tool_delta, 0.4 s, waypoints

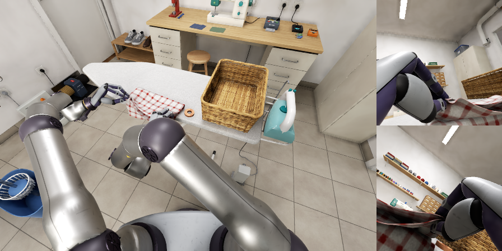R -97 513 454, 34 42 84, 19 -90 38, 0, tips 16 42 137, 23 56 138, 6 54 138, -12 53 134. L -298 502 558, 91 37 18, -26 86 -44, 0, tips 12 -39 135, 22 -49 136, 5 -53 138, -12 -52 134. Camera 1436, 0 79 61, 100 0 0

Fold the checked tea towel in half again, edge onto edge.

R499517504508500501501t506543477i498473486m500488493r500500500 L497483502498499489500t508465483i498520489m500513493r500500500
